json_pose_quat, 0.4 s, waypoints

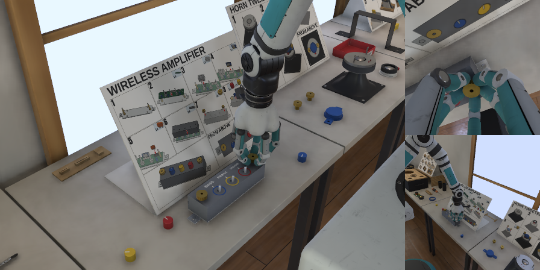R 482 -131 862, 0 0 -100, -99 -14 0, 21, tips 0 -19 147, 16 -7 146, 13 12 147, -8 17 147, -19 -5 148. Base. Camera 14 549 1505, 55 -60 -58, -73 -68 0
{"arm": {"position": [0.482, -0.131, 0.862], "rotation": [0.002, -0.755, 0.656, -0.001], "gripper": 0.021, "thumb": [0.000, -0.019, 0.147], "index": [0.016, -0.007, 0.146], "middle": [0.013, 0.012, 0.147], "ring": [-0.008, 0.017, 0.147], "little": [-0.019, -0.005, 0.148]}, "base": [0.000, 0.000, 0.000]}

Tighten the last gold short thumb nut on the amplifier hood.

{"arm": {"rotation": [0.001, -0.753, 0.658, -0.001], "gripper": 0.035, "thumb": [0.000, -0.026, 0.146], "index": [0.024, -0.008, 0.145], "middle": [0.016, 0.021, 0.146], "ring": [-0.014, 0.022, 0.146], "little": [-0.025, -0.008, 0.146]}}
